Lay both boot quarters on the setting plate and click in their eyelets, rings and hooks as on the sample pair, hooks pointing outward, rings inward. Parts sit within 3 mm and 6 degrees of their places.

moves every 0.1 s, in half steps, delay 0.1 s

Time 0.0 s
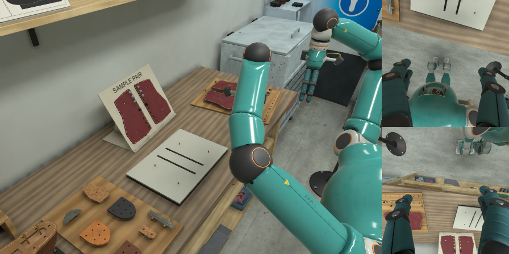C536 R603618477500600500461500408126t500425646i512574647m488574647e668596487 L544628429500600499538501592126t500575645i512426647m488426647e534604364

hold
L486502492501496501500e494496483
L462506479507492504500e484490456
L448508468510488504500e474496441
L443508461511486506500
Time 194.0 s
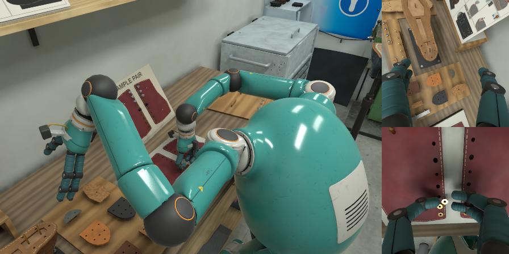C536 R497688451500600499555500583019t500482629i512518630m488517631e542627511 L421619372446582481444482580126t500575645i512426647m488426647e492606329

Rt500501499i500498499m500498499
Rt500501501i500498501m500499501
Rt500501500i500499500m500499500
Rt500501501i500499501
Rt500501499i500499499m500498499
Rt500499500i500500501m500500501
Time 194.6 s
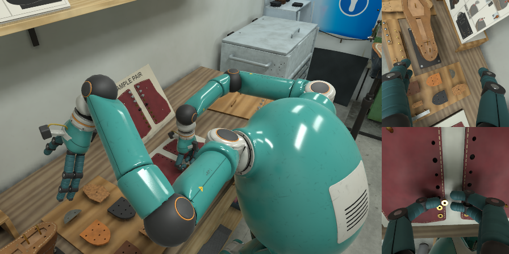C536 R497689451500600500555500583015t500483629i512516630m488515630e542628511 L421619372446582481444482580126t500575645i512426647m488426647e492606329

Rt500501500i500499500
Rt500500501m500500501
Rt500504501i500496500m500496500
Rt500505500i500495500m500494499
Rt500505500i500495500
Rt500504500i500495500m500495500
Rt500503500i500495500m500495500
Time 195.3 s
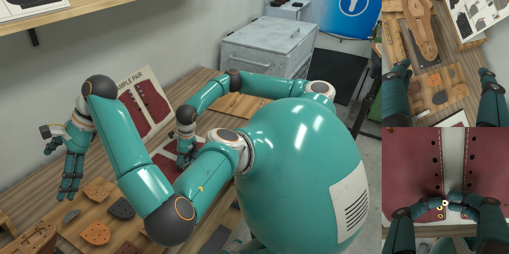C536 R497689451500600500555500583005t500488630i512511631m488510630e542628511 L421619372446582481444482580126t500575645i512426647m488426647e492606329

Rt500501500i500495500m500500501
Rt500500499i500500499m500499499
R500498500t500501498i500500499m500498498
R500494500
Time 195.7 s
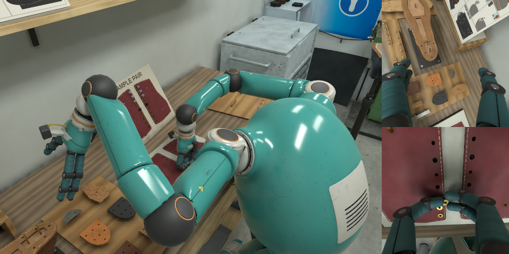C536 R497689451500600500555500583002t500489629i512507630m488509631e542628511 L421619372446582481444482580126t500575645i512426647m488426647e492606329

R500488500t500502499i500499500m500497499
R500486500
R500486500t500501500
R500488500
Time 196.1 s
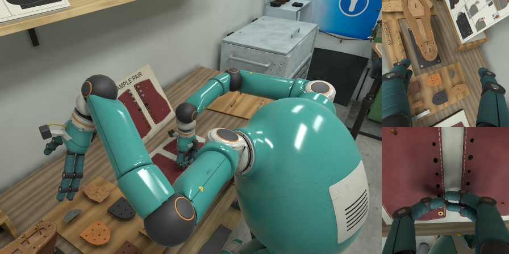C536 R497687451500600500555500583000t500490628i512507630m488507630e542627511 L421619372446582481444481580126t500575645i512426647m488426647e492606329

R500492500t500501500
hold
Ri500499500
R498500499m500499500
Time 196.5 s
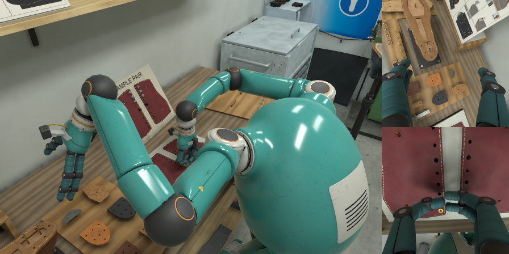C536 R497685451500600500555500583000t500491628i512506630m488506630e542626511 L421619372446582481444482580126t500575645i512426647m488426647e492606329

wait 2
R500498500
R500496500t500495501i500505501m500505501
Rt500486501i500515501m500515501
Rt500481502i500517501m500518501
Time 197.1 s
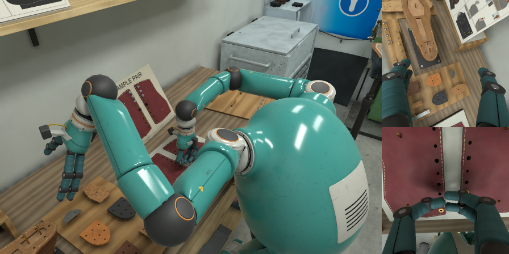C536 R497684451500600500555500583001t500489629i512508630m488508630e542625511 L421619372446582481444482580126t500575645i512426647m488426647e492606329

Rt500484501i500518500m500518500
hold
hold
hold
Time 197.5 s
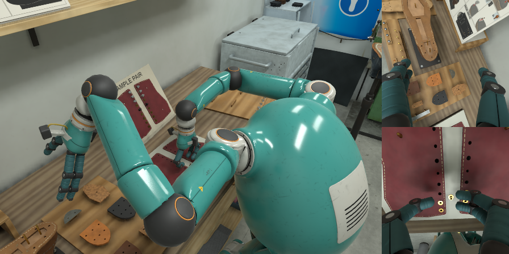C536 R497684451500600500555500583038t500471630i512526631m488527631e542625511 L421619372446582481444482580126t500575645i512426647m488426647e492606329

R510502495497500503500t500497500i500496500m500496500
R520504489494502505500t500505500
R522506488493502504500t500507499i500499500m500499500
R518508488493500504500t500505500i500498500m500498500
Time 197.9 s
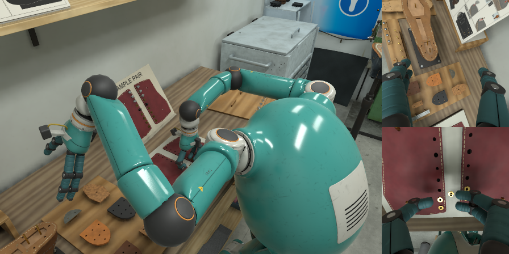C536 R499685450498600497556504583035t500472630i512524631m488525630e543626513 L421619372446582481444482581126t500575645i512426647m488426647e492606329

R512508493t500500499
R507506498t500499499i500498499
Rt500499500i500499500
Rt500501500i500498500m500499500
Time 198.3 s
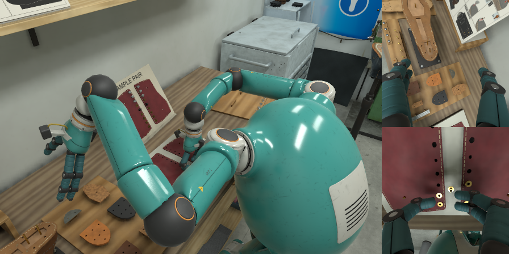C536 R501686448496600494556507583032t500474629i512523630m488523630e544628515 L421619372446582481444481580126t500575645i512426647m488426647e492606329

Ri500499500
Ri500500501
Ri500501500
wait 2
R499508498
R499514498
R501514498
R500510500
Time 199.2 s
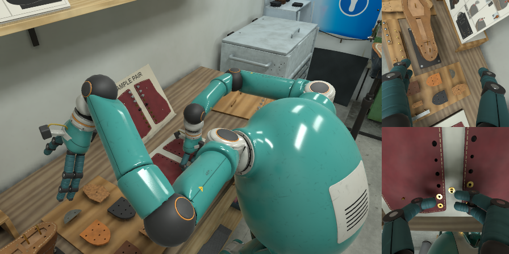C536 R501688448496600494556507583030t500475629i512523631m488523630e543629514 L421619372446582481444482580126t500575645i512426647m488426647e492606329

R499506498
R495502494
R496502493
R496500493
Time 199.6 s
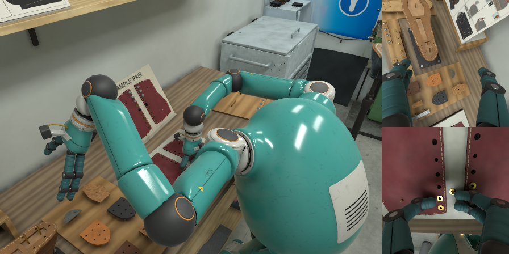C536 R501689447496600494556507583030t500475629i512523631m488523630e543629514 L421619372446582481444482580126t500575645i512426647m488426647e492606329

R495500494
R497500497
R499498498499500502500
R499496498
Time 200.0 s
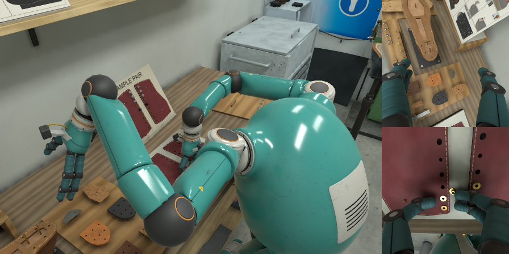C536 R500689446496600494556507583030t500475629i512523631m488523630e542629512 L421619372446582481444482580126t500575645i512426647m488426647e492606329

R499496498
R497496497
R497496495
R497496495
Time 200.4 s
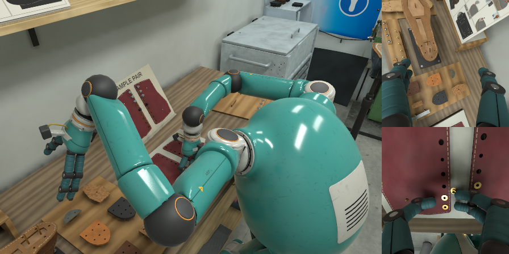C536 R500689446495600494556507583030t500475629i512524631m488523630e542629512 L421619372446582481444482580126t500575645i512426647m488426647e492606329

R497496495i500499500
R497498495
R497498495
R495498494
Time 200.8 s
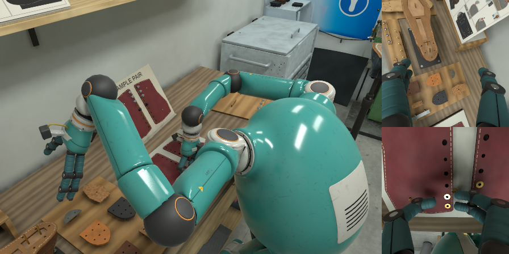C536 R499688445495600494556507583030t500475629i512523631m488523630e542629511 L421619372446582481444482580126t500575645i512426647m488426647e492606329

R495498494
R496498493
R496500493
R495500494
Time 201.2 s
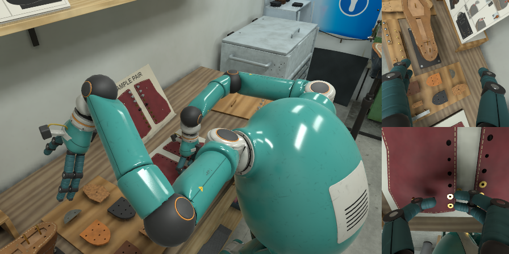C536 R498687443495600494556507583030t500475629i512523631m488523630e541628510 L421619372446582481444482580126t500575645i512426647m488426647e492606329

R495502494
R497502495
R497502495
R497502495
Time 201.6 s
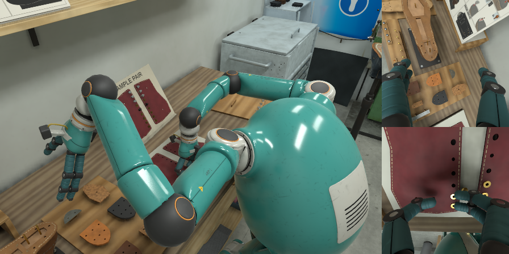C536 R497688442496600494556507583030t500475629i512523631m488523630e540628508 L421619372446582481444482580126t500575645i512426647m488426647e492606329

R497502495
R499502498
hold
R500498500
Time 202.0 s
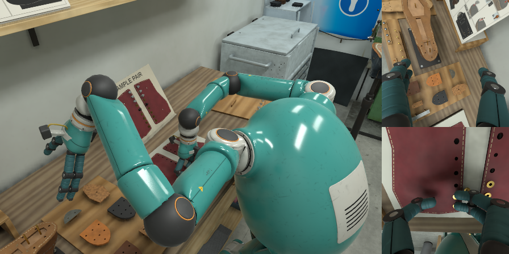C536 R497688441495600494555507583030t500475629i512523631m488523630e540629507 L421619372446582481444482580126t500575645i512426647m488426647e492606329

R498494499
R498490499
R501488498
R500488500
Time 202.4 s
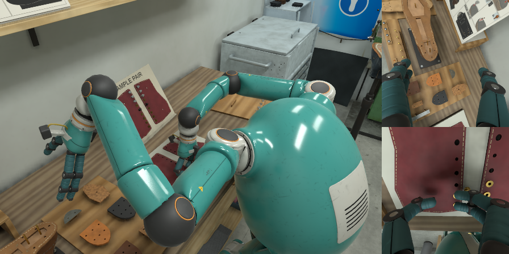C536 R497686441495600494555507583030t500475629i512523631m488523630e540628507 L421619372446582481444482580126t500575645i512426647m488426647e492606329

R500488500
R500492500
R500496500
hold
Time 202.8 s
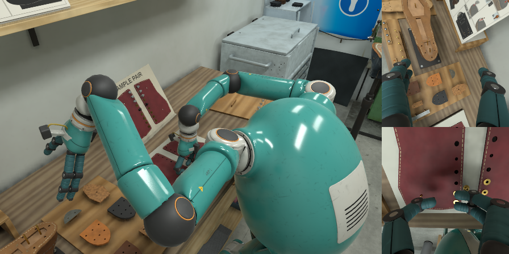C536 R497685441495600494555507583030t500475629i512523631m488523630e540627507 L421619372446582481444482580126t500575645i512426647m488426647e492606329

hold
hold
R506500508
R512500516
R515502521
